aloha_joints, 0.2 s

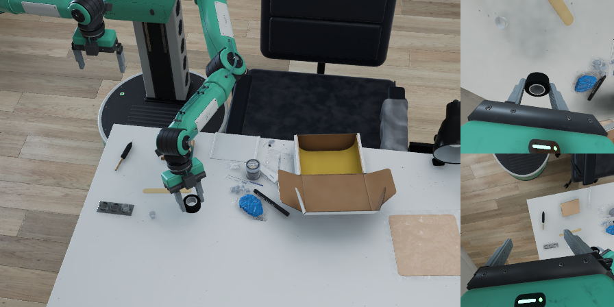R joints 110 9 -85 78 -72 102 -108, 576 48 335, 0 0 -100, 0 100 0, 110. L joints 75 21 -51 45 41 -91 54, 850 344 100, 24 20 -95, -65 76 0, 49. Torso joints 505. Camera 1870 673 1585, -63 -13 -77, -16 99 -4
[1.306, 0.373, -0.895, 0.786, 0.716, -1.583, 0.949, 0.44, 1.924, 0.151, -1.479, 1.366, -1.255, 1.777, -1.878, 1.00, 0.505]

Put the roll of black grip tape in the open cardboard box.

[1.270, 0.476, -0.862, 0.936, 0.723, -1.666, 1.018, 0.35, 1.925, 0.152, -1.479, 1.367, -1.255, 1.777, -1.877, 1.00, 0.505]
